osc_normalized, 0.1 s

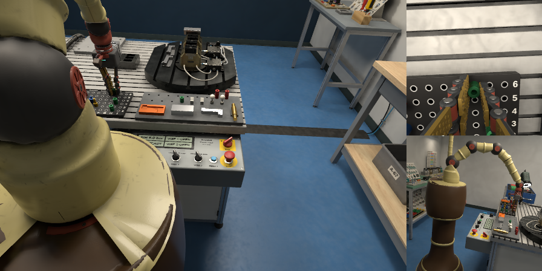R 714 23 936, 0 0 -100, -23 -97 0, 16. Base. Camera -250 -154 1505, 72 -18 -67, -21 -98 4

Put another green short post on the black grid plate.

[0.002, -0.001, -0.001, 0.000, 0.000, 0.000, 0.57, 0.000, 0.000, 0.000]
